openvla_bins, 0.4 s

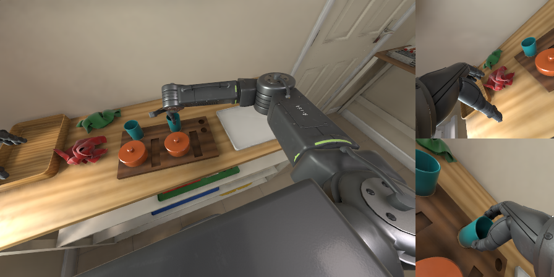R -160 -93 624, 0 57 82, -42 -74 52, 50, tips 13 7 104, 20 69 105, 5 72 105, -8 35 47, -18 35 43. L -477 43 337, 0 57 82, 34 77 -54, 81, tips 13 10 103, 18 -89 104, 3 -90 105, -11 -90 102, -24 -88 86. Base. Head -20 55. Camera 1413, 0 -57 -82

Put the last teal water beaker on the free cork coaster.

127 130 131 128 128 128 112 128 128 128 128 128 128 128 128 128 128 128 128 128 128 128 128 128 128 128 128 128 255 128 128 128 128 128 128 128 128 128 128 128 128 128 128 128 128 128 128 128 128
